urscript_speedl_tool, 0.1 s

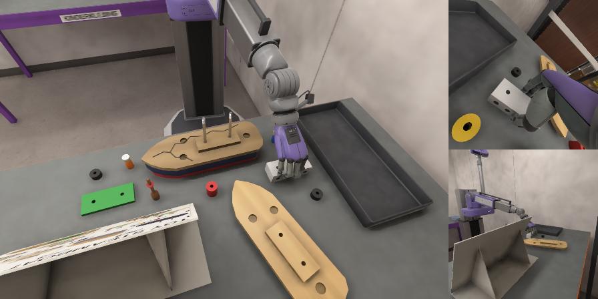R 190 539 368, 0 100 0, 30 0 -95, 43, tips 16 17 122, 21 74 123, 4 74 123, -12 75 119, -27 70 108. Base. Camera 574, 1 79 62, 100 -1 0

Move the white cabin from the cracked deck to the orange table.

speedl(in_tool([0.001, -0.001, 0.007, 0.00, 0.00, 0.00]), a=5)
rq_move(178)
set_thumb([0.000, -0.110, 0.020])
set_index([0.000, 0.060, 0.010])
set_middle([0.000, 0.030, 0.010])
set_ring([-0.003, 0.014, 0.003])
set_little([0.000, 0.000, 0.000])
set_base([0.000, 0.000, 0.00])
